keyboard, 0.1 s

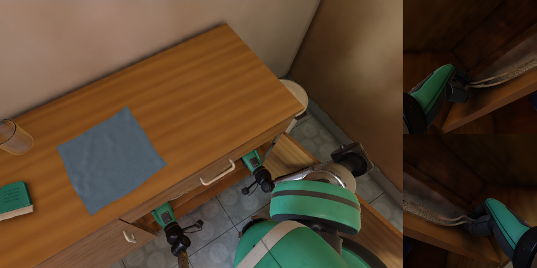R 165 1113 435, -31 76 57, -34 -65 68, 1, tips 14 38 125, 22 54 127, 2 54 127, -12 47 122, -28 49 110. L -179 1115 219, -34 76 55, 39 64 -66, 0, tips 18 -41 123, 24 -57 126, 4 -55 125, -13 -50 122, -28 -53 109. Camera 1518, -1 90 44, 100 1 0

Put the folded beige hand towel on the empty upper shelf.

R> x1 thumb -1 -7 5 index 0 5 2 middle 0 3 1 ring 0 1 0 little 0 2 0 L> w1 x1 thumb -1 7 4 index 0 -5 2 middle 0 -2 1 ring 0 -3 0 little 0 -3 0
